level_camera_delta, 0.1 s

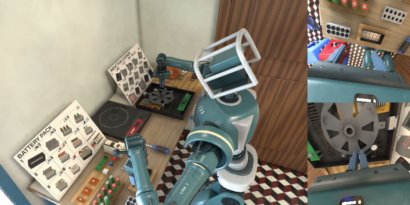R 19 960 1350, 1 100 -1, -94 1 34, 8. L -103 885 587, 0 100 0, 40 -1 91, 80. Base. Camera 1856, -3 64 77, 100 4 0

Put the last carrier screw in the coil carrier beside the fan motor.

R453501488501482501492 L500500500
